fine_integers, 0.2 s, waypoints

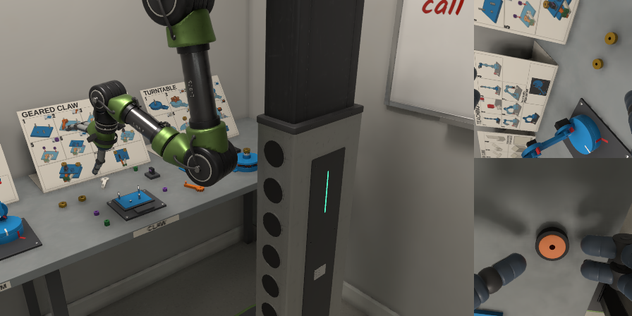R 339 -496 24, 0 0 -100, -97 -26 0, 43, tips 0 -30 129, 12 30 130, -12 30 130. L 464 341 222, 80 21 -56, -54 -14 -83, 126, tips 0 75 145, 12 -74 147, -12 -74 147. Base. Camera -733 751 692, 70 -59 -39, -65 -76 -1
33914,-49554,2411,-24879,19164,74,4257,0,-3008,12898,1152,2969,13032,-1152,2950,13033,46426,34064,22176,-17911,13810,-7341,12610,0,7518,14543,1151,-7406,14654,-1152,-7406,14654,0,0,0

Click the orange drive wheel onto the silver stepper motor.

34083,-49538,1642,-24883,19166,56,4160,0,-3008,12998,1151,2969,13133,-1152,2950,13133,46431,34063,22173,-17915,13807,-7347,12610,0,7519,14542,1151,-7410,14652,-1152,-7410,14652,9,2,1
